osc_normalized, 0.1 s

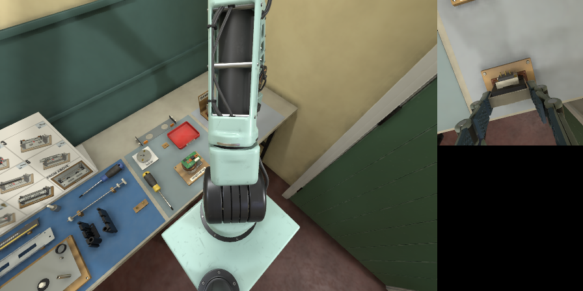R 274 -336 82, 0 0 -100, 1 -100 0, 59. Base. Camera -29 89 743, 39 -35 -85, -67 -74 0

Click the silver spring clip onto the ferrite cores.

[0.000, 0.000, 0.000, 0.000, 0.000, 0.000, 0.31, 0.000, 0.000, 0.000]
